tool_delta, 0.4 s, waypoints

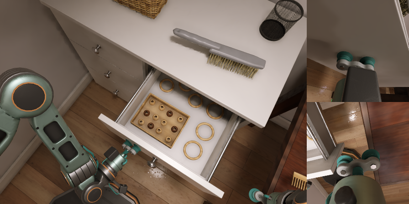R 285 575 -69, 0 100 0, 84 0 -54, 40. L -57 701 91, 66 20 72, 64 -65 -41, 40. Camera 1381, 1 95 32, 100 -1 0

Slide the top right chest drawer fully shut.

R500500500 L504500511500504500500
